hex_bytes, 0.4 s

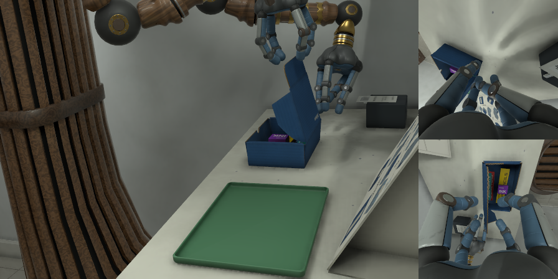R 189 185 1238, 13 99 -5, -41 10 91, 67, tips 0 -44 179, 42 0 179, 0 42 179, -45 1 179. L 328 369 1380, -28 87 -40, 61 48 62, 0, tips 0 -28 161, 32 -5 189, -1 -36 190, -24 -3 188. Base. Camera 1254, -3 30 95, 100 9 0

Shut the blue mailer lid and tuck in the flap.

6A86A38608507BE7FBA7480080E8018008008008008008008008008008027F97FE800800800FFF800800800800800800800800800800800800800800800
